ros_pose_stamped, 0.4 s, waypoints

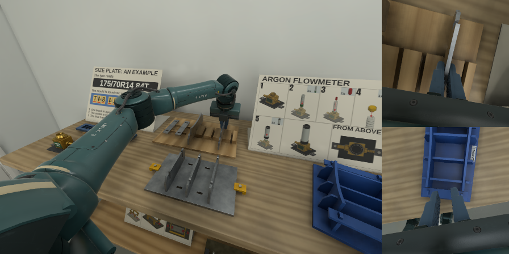R 454 -172 174, 35 10 -93, 27 -96 0, 20. L 672 254 56, 38 10 -92, 26 -96 0, 6. Base. Head 34 28. Camera 106 51 367, 73 49 -48, 56 -83 0
right_pose: {position: {x: 0.4536, y: -0.1716, z: 0.1744}, orientation: {x: -0.973, y: -0.135, z: -0.182, w: 0.028}}
right_gripper: {position: 0.0199}
left_pose: {position: {x: 0.6719, y: 0.2535, z: 0.0564}, orientation: {x: -0.971, y: -0.131, z: -0.197, w: 0.024}}
left_gripper: {position: 0.0059}
base: {forward: 0.0000, left: 0.0000, turn_left: 0.000}
head: {pan: 0.589, tilt: 0.497}

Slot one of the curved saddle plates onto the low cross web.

right_pose: {position: {x: 0.4528, y: -0.1719, z: 0.1750}, orientation: {x: -0.974, y: -0.131, z: -0.183, w: 0.028}}
left_pose: {position: {x: 0.6521, y: 0.2499, z: 0.1147}, orientation: {x: -0.978, y: -0.068, z: -0.198, w: 0.012}}
left_gripper: {position: 0.0000}
base: {forward: -0.0005, left: 0.0002, turn_left: 0.001}
